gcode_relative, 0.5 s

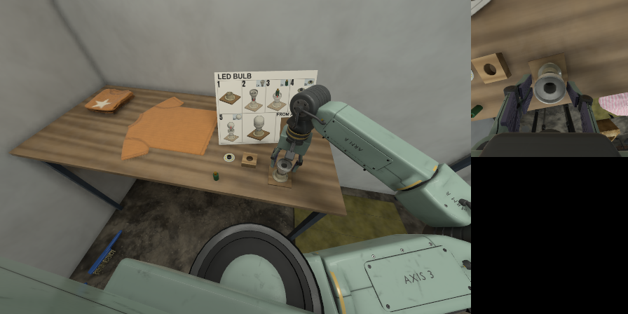R 597 -78 84, 0 0 -100, -20 -98 0, 63. Base. Camera 230 17 541, 61 14 -78, 23 -97 0

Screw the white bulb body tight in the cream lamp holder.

G91 G1 X0.1 Y0.5 Z0.2 A0.3 B0.1 C40.5 S62.6
